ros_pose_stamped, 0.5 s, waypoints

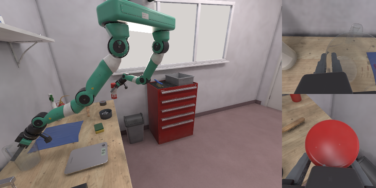R 571 -126 131, 71 22 -66, 30 -96 0, 65. L 310 699 50, 36 59 -72, 89 -46 6, 11. Base. Camera -502 605 511, 63 -70 -33, -75 -65 -6
right_pose: {position: {x: 0.5711, y: -0.1257, z: 0.1308}, orientation: {x: -0.902, y: -0.136, z: -0.405, w: 0.062}}
right_gripper: {position: 0.0651}
left_pose: {position: {x: 0.3100, y: 0.6988, z: 0.0501}, orientation: {x: -0.788, y: -0.492, z: -0.331, w: 0.167}}
left_gripper: {position: 0.0113}
base: {forward: 0.0000, left: 0.0000, turn_left: 0.000}

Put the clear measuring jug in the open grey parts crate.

right_pose: {position: {x: 0.5710, y: -0.1257, z: 0.1471}, orientation: {x: -0.902, y: -0.136, z: -0.406, w: 0.062}}
right_gripper: {position: 0.0510}
left_pose: {position: {x: 0.3100, y: 0.6977, z: 0.0650}, orientation: {x: -0.788, y: -0.491, z: -0.331, w: 0.168}}
left_gripper: {position: 0.0000}
base: {forward: -0.0001, left: 0.0000, turn_left: 0.000}
